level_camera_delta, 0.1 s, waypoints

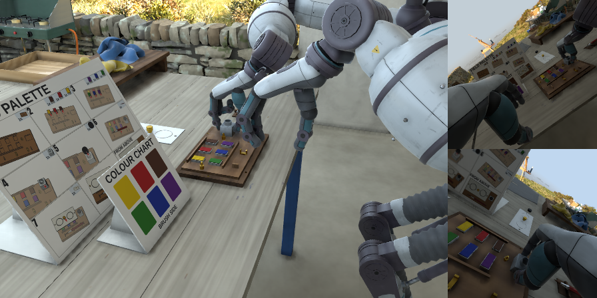R 8 496 1061, 0 100 0, -93 0 36, 18, tips 22 31 153, 23 82 155, 9 56 79. L 102 348 686, 1 100 0, 93 -1 -38, 59, tips 21 -18 153, 30 -98 155, 6 -98 155. Base. Camera 540, 0 48 88, 100 1 0

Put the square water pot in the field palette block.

R500500500500500500485t502514497i502486497m500500500 L500501500499500501501t499500500i500500500m500500500 B499500500
